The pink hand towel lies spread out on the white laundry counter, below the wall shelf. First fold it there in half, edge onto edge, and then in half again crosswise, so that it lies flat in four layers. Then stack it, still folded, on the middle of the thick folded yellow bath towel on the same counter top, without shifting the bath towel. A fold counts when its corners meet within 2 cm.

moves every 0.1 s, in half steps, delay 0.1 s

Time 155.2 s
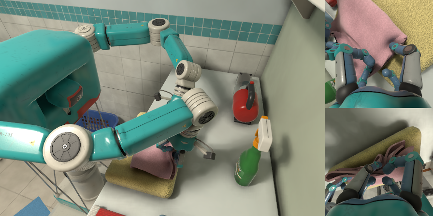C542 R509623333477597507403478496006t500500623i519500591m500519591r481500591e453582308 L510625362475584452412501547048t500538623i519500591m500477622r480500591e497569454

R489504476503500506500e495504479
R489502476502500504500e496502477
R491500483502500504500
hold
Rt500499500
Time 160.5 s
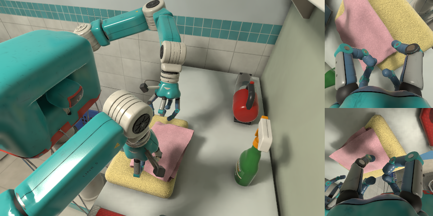C542 R489609321508597523402503521028t500479627i519500591m500520601r481500591e432579264 L503610362489594467405500531046t500545623i519500591m500485623r480500591e494551451

Rt500503498m500502504
Rt500504498m500502504
Rt500504498m500503504
R497498503501502499500t500504498m500503504 L497498500501500499500
R493504507500508489500t500503498m500503504 L490512502497502489500
R489508514496514477500t500503497m500503504 L480526503491504478500
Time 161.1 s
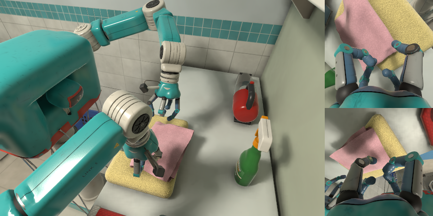C542 R488609322510597523403504523026t500485623i519500591m500524607r481500591e432579264 L503611362491594467405502532046t500545623i519500591m500485623r480500591e494551450

R486510520495518473500m500503504 L476528505488504475500
R486510520496518472500t500503497m500503503 L480524503489502479500
R488512519496518472500m500503503 L487514502493502487500
R488512519496518472500t500501499m500503503
R486512520496516472500m500503503 L499498501500500500500
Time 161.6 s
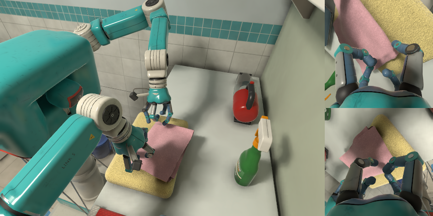C542 R486613326535592516411527536026t500489620i519500591m500528612r481500591e428582260 L499617363506591459408520533046t500545623i519500591m500485623r480500591e493550455

R486512520498516473500m500503503
R488512519498518473500m500503503
R488512519496518472500m500503503
R488512522496516472500m500504503
R488512519496516475500m500504503
